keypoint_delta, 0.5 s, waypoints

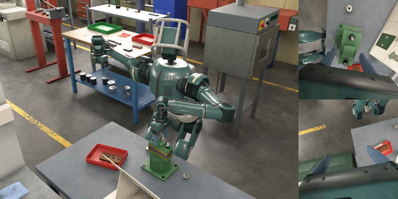R -300 702 1554, 0 100 0, 76 0 -65, 110. L 62 872 1110, 1 100 -1, -65 0 -76, 72. Base. Camera 1867, 0 50 87, 100 0 0

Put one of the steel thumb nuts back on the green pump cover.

R500500500 L472479567519500523480500478 B500500500
